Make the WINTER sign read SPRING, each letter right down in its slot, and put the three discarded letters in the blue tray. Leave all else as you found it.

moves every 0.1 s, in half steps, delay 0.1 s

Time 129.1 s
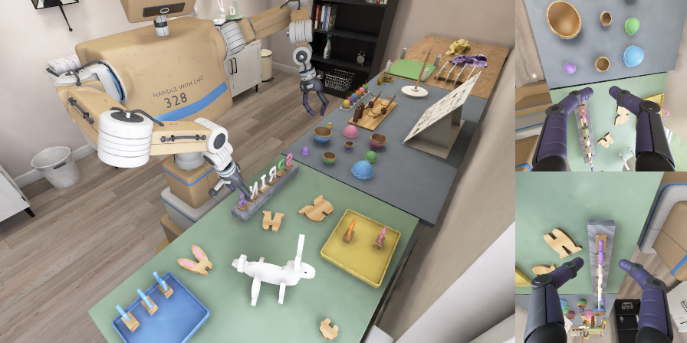C542 R478663407519596523424500564053t500465646i500535647e431568356 L555640493532594489572468438023t500520646i500480647e535559551

R461410417460506484500e463406495
R461418417462506485500
R467430423469504489500
R474448440478504493500
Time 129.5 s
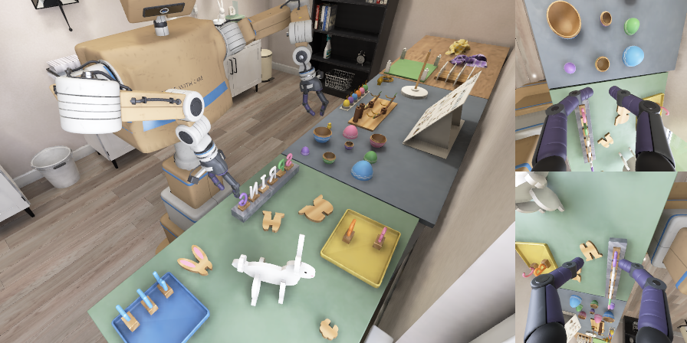C542 R471646390530595497427525564053t500465646i500535647e422551354 L555640493532594489572468438023t500520646i500480647e535560551

R482466462488502497500
R490482482
R494492494497500501500
hold
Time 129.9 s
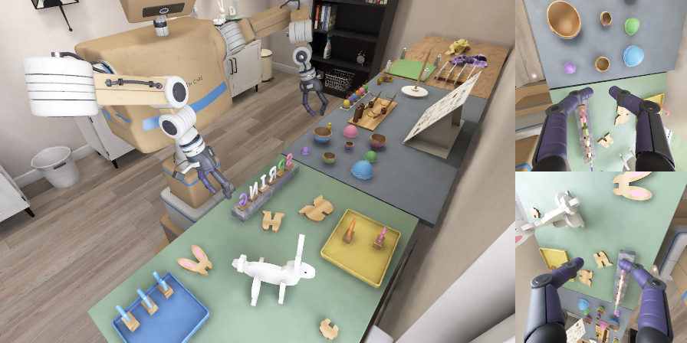C542 R468640383532594489429531563053t500465646i500535647e418547354 L555640493532594489572468438023t500520646i500480647e535560551

hold
hold
R503514517504500501500t500512500i500488500
R512532536513498502500
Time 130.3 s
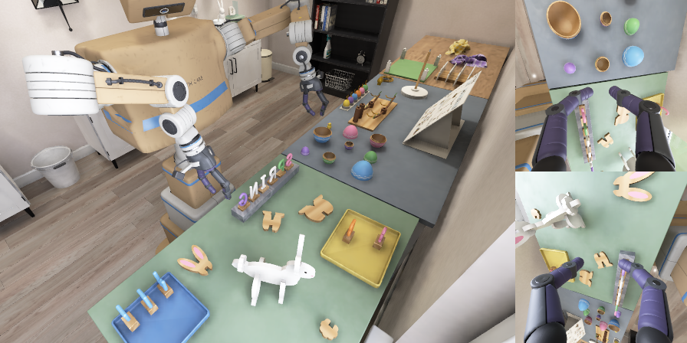C542 R468640383532594489429532563053t500466646i500535647e419548354 L555640493532594489572468438023t500520646i500480647e535560551

R524558566529494502500t500512500i500488500
R531578585543492504500t500502499i500496499
R532586590549492506500t500505499i500492498e520600487
R530584582546492503500t500501500i500498500
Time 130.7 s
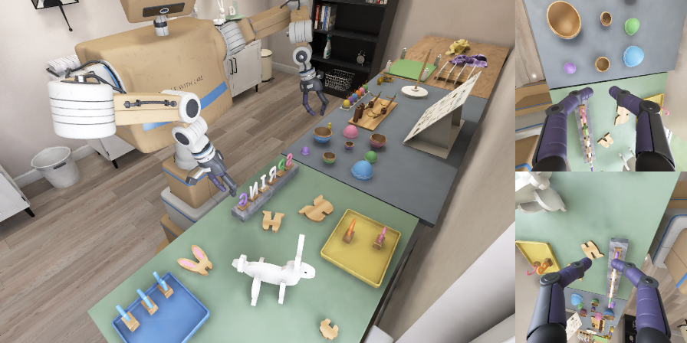C542 R474654398529595512426515565028t500478645i500522646e425564352 L555640493532594489572468438023t500520646i500480647e535560551

R520568561533494500500t500504500i500494499
R510548535520496499500t500498501i500502501
R502524516t500502499i500496499
Rt500500501i500501501
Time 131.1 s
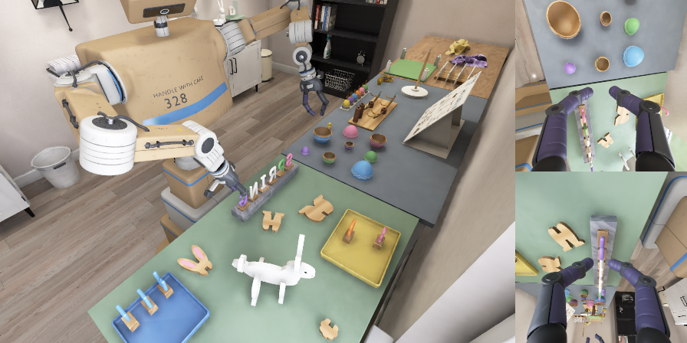C542 R478667410526591532423500564023t500480646i500519646e427577352 L555640493532594489572468438023t500520646i500480647e535560551

hold
Rt500499501
hold
hold
R497512501
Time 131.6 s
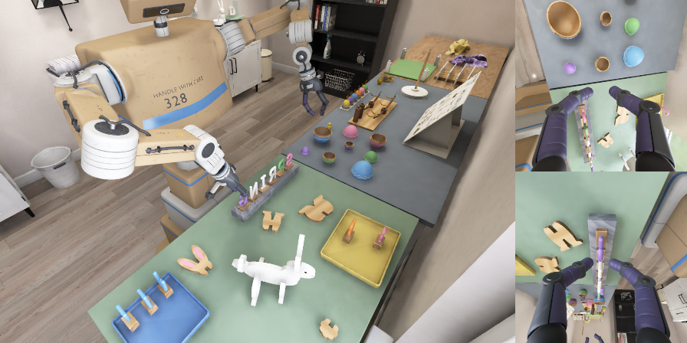C542 R478667410527591532423500564023t500480646i500519647e426577352 L555640493532594489572468438023t500520646i500480647e535560551

R498528499
R498546499
R497554498
R496546499
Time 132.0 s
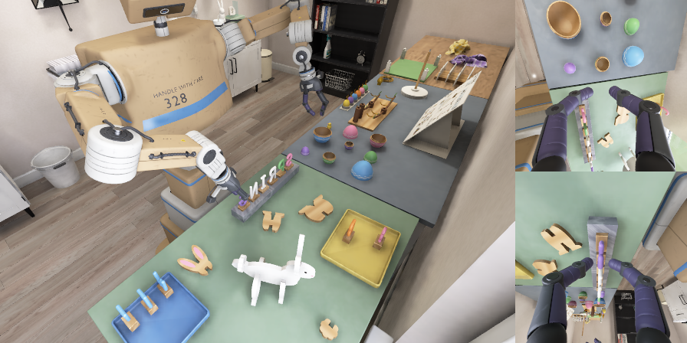C542 R478674410526591532423500564023t500480646i500519647e427583353 L555640493532594489572468438023t500520646i500480647e535560551

R496534499
R497518501
R498504499501502498500
R497498501
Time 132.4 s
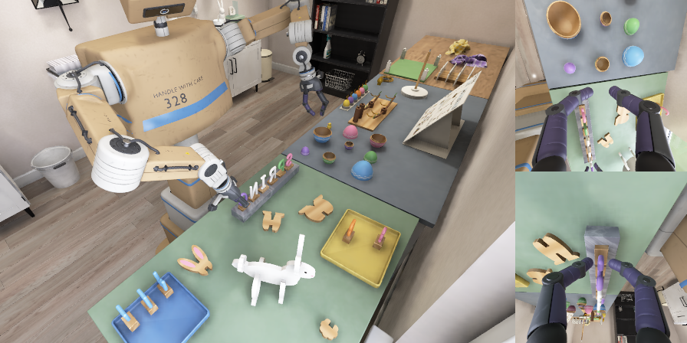C542 R478681410527591532423500564023t500480646i500519647e427587353 L555640493532594489572468438023t500520646i500480647e535560551

hold
hold
hold
Rt500506500i500495500
hold
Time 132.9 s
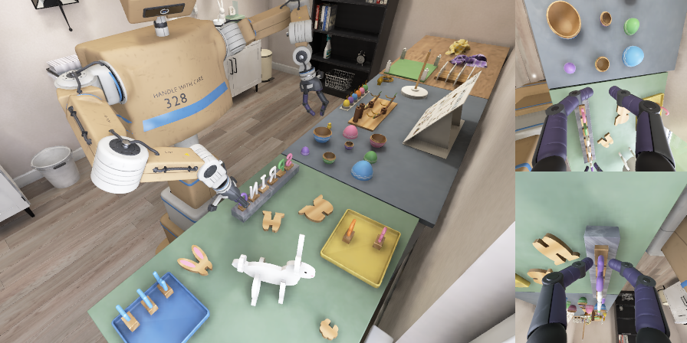C542 R478681410527591532423500564021t500481646i500518647e427587353 L555640493532594489572468438023t500520646i500480647e535560551

Rt500506500i500495500
Rt500506500i500495500
Rt500506500i500495500
Rt500506500i500495500
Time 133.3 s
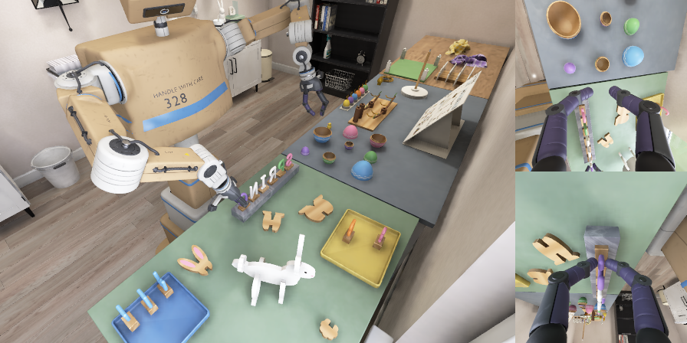C542 R478681410527591532423500564008t500489647i500513647e427587353 L555640493532594489572468438023t500520646i500480647e535560551

Rt500502499i500497499
Rt500504497i500492496
R499498502497500501500t500505497i500491496
R499496504493500503500t500507498
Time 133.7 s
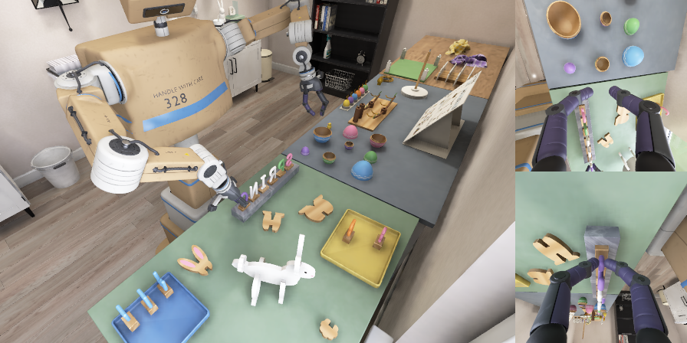C542 R478681410527591532423500564006t500489646i500511646e427587354 L555640493532594489572468438023t500520646i500480647e535560551

R503494507490500505500
R502494508488500507500
R502498508491500506500
R501502506
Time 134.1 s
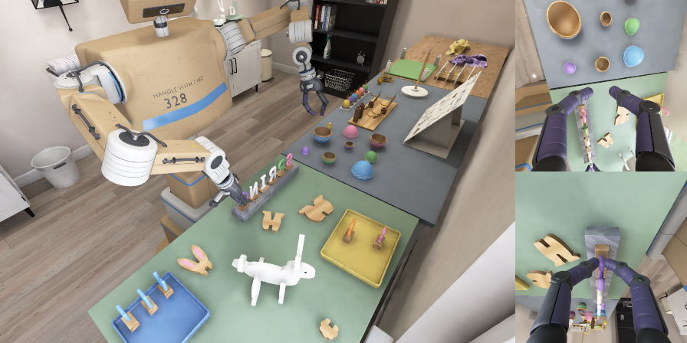C542 R479680411523594525423502564006t500490647i500512646e432585358 L555640493532594489572468438023t500520646i500480647e535560551

R498504503
R496506502503500499500
R496506502
hold
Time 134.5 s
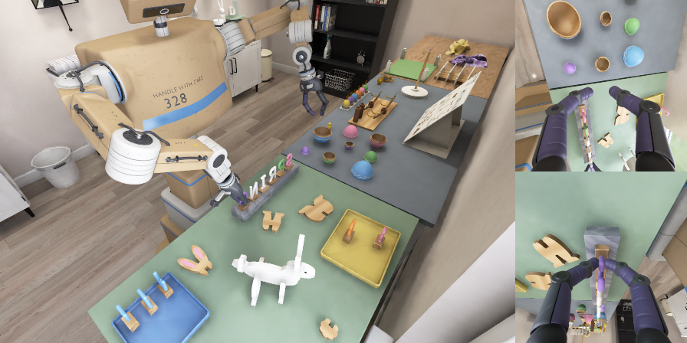C542 R479682411523594526424501564005t500490647i500512646e432586358 L555640493532594489572468438023t500520646i500480647e535560551

Rt500505498i500493498
Rt500506497i500492497
hold
hold
Rt500503499i500496499
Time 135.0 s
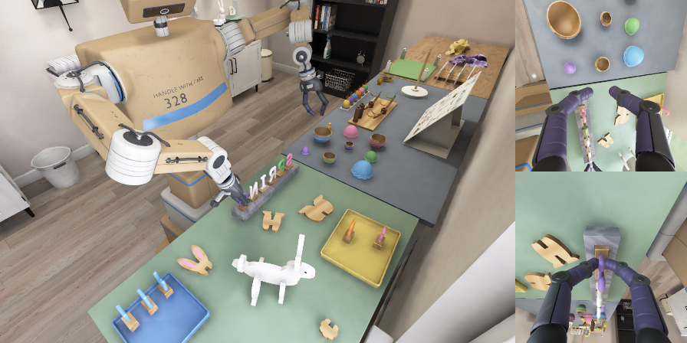C542 R479682411523594526423501564007t500489647i500512647e432586358 L555640493532594489572468438023t500520646i500480647e535560551

Rt500500501i500500501
Rt500498500i500502500
Rt500496500i500504500
Rt500490499i500509499
R498498499t500490499
Rt500494499i500504500
Rt500499500
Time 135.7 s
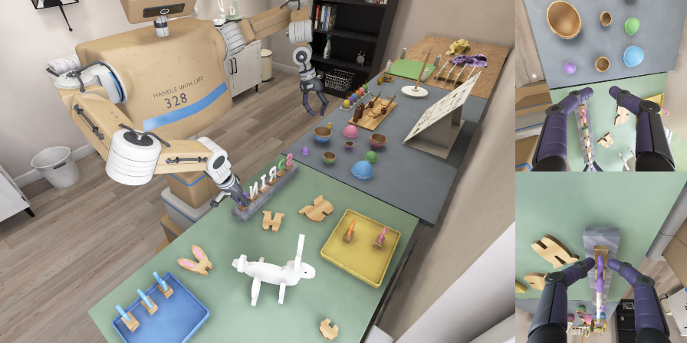C542 R479682411523594526423501564024t500479646i500520646e432586358 L555640493532594489572468438023t500520646i500480647e535560551

hold
hold
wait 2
R497478501e501480498
R497456501e501464496
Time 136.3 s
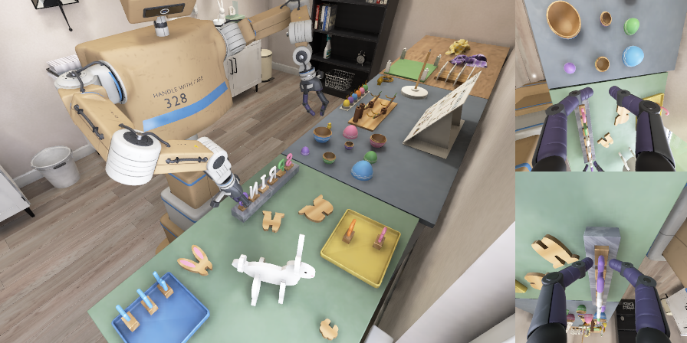C542 R479680411523594526423501564024t500480646i500520647e432585358 L555640493532594489572468438023t500520646i500480647e535560551

R497434498498500499500e499452494
R494422494496500499500e495442492
R488414475488502497500e490428493
R478412452479504496500
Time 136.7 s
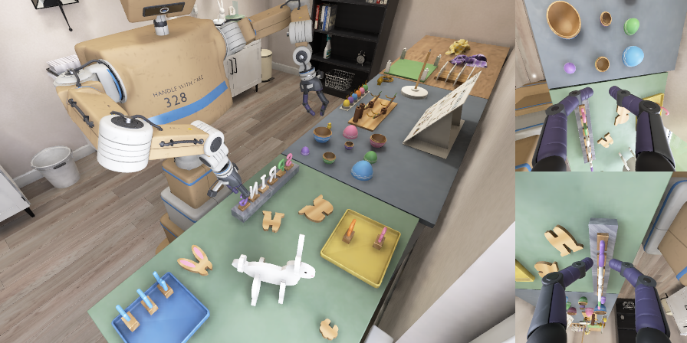C542 R478665409525594522424505565023t500480646i500520647e431573356 L555640493532594489572468438023t500520646i500480647e535559551

R468410429469504492500
R461408413462506492500
R462418415464506493500
R467428423470504495500
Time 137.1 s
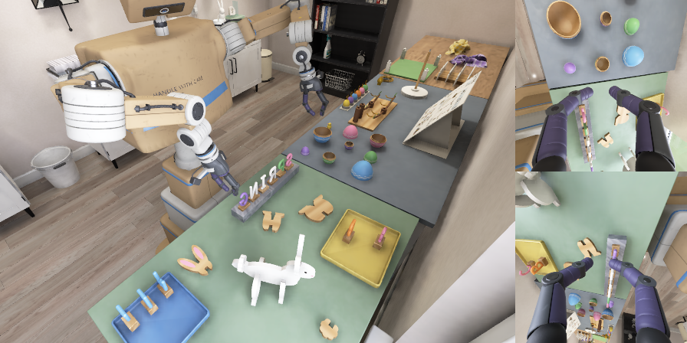C542 R472647392531595499427525564023t500480646i500520647e424555354 L555640493532594489572468438023t500520646i500480647e535559551

R475448443481502497500
R483466460489502498500
R491484480e487482501
R495494492497502501500e499490504
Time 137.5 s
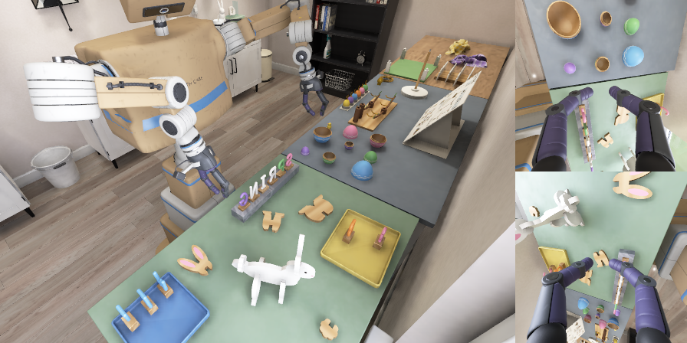C542 R468640383533594490429532563023t500480646i500520647e418548353 L555640493532594489572468438023t500520646i500480647e535559551

hold
hold
hold
hold
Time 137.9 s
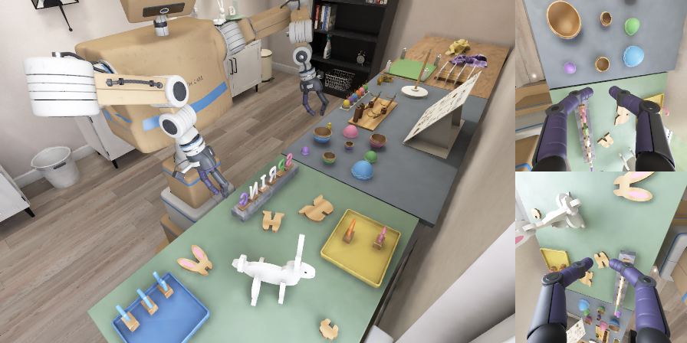C542 R468640383532594489429532563023t500480646i500520647e418548354 L555640493532594489572468438023t500520646i500480647e535560551

hold
hold
hold
hold
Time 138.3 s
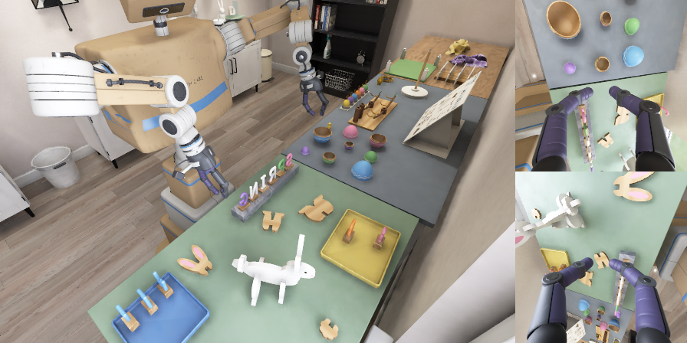C542 R468640383532594489429532563023t500480646i500520647e418548354 L555640493532594489572468438023t500520646i500480647e535560551

hold
hold
hold
hold
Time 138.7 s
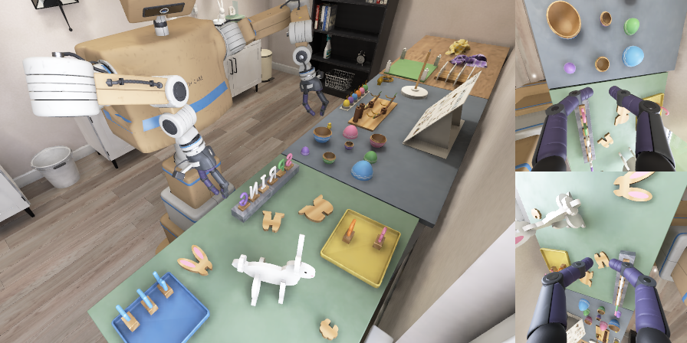C542 R468640383532594489429532563023t500480646i500520647e418548354 L555640493532594489572468438023t500520646i500480647e535560551

done
